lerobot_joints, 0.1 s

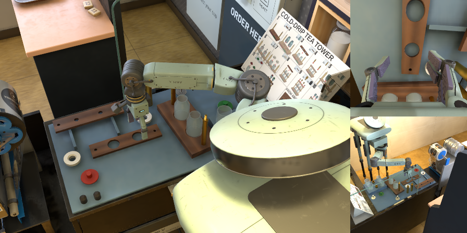R joints 53 108 -84 107 -71 91 -30, 692 21 79, -1 0 -100, 100 -10 -1, 82. Torso joints 619. Base. Camera -127 382 1111, 57 -35 -74, -53 -85 0
{"j1.pos": 53.3, "j2.pos": 108.1, "j3.pos": -84.0, "j4.pos": 107.1, "j5.pos": -70.9, "j6.pos": 90.6, "j7.pos": -29.6, "grip.pos": 68, "t1.pos": 618.5, "forward.pos": 0.0, "left.pos": 0.0, "turn_left.pos": 0.0}

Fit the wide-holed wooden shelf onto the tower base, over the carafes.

{"j1.pos": 49.8, "j2.pos": 107.1, "j3.pos": -86.9, "j4.pos": 106.4, "j5.pos": -73.0, "j6.pos": 87.9, "j7.pos": -24.1, "grip.pos": 68, "t1.pos": 618.5, "forward.pos": -0.2, "left.pos": 0.1, "turn_left.pos": 0.0}
